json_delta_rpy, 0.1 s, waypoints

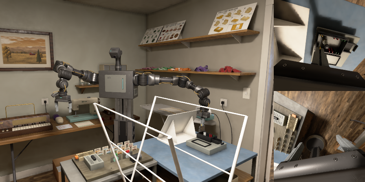R 579 -255 1142, 0 0 -100, 0 -100 0, 110. L 71 807 967, 5 -5 -100, 64 77 0, 3. Base. Camera 1854 716 1502, -95 -28 -14, -28 96 0

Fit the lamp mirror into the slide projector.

{"right": {"position": {"x": 0.0, "y": 0.4, "z": -0.2}}, "left": {"position": {"x": 0.2, "y": 0.9, "z": -9.0}, "grip": 0.00}, "base": {"forward": 0.0, "left": 0.0, "turn_left": 0.1}}
